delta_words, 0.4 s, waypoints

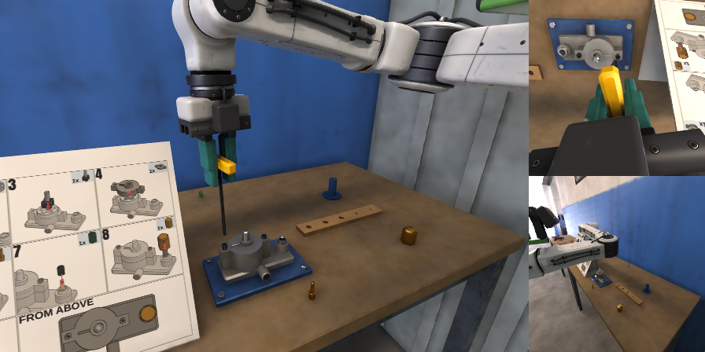R -74 152 387, 0 100 0, -81 0 -58, 20. Base. Camera 364, -1 37 93, 100 2 0

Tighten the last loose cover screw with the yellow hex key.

R left 1 down 8 ccw 18 close 20 B500500500
